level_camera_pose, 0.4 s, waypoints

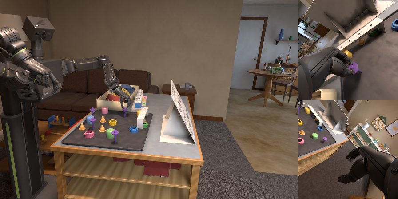R -376 188 728, 0 100 0, 98 0 18, 56, tips 13 5 105, 20 74 105, 5 74 105, -9 34 55, -18 33 50. L -146 439 1336, 0 100 0, -99 0 -11, 10, tips 13 -27 105, 20 -50 106, 5 -49 106, -8 -34 56, -18 -33 50. Base. Camera 521, 1 27 96, 100 -4 0
R406547432500600500598500518056t500500500i500500500m500500500r500500500l500500500 L463610584500600500401500489010t500500500i500500500m500500500r500500500l500500500 B500500500

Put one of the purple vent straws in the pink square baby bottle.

L464606584500600500401500489000t501486496i499507497m500504497r500500497l501500497
